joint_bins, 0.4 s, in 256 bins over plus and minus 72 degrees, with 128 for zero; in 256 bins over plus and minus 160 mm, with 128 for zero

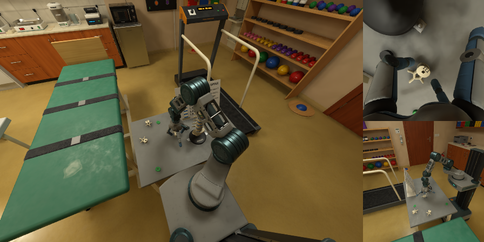R joints 55 -72 51 104 0 25 -67, 519 -25 35, 0 0 -100, 11 99 0, 63, tips 0 -41 158, 124 0 138, 0 41 158, -124 0 138. Torso joints 592. Base. Head -22 52. Camera 10 135 858, 58 -23 -78, -37 -93 0

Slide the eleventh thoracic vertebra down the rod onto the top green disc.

127 129 132 127 128 125 128 101 128 128 128 128 128 128 128 128 128 128 128 128 128 128 128 128 128 128
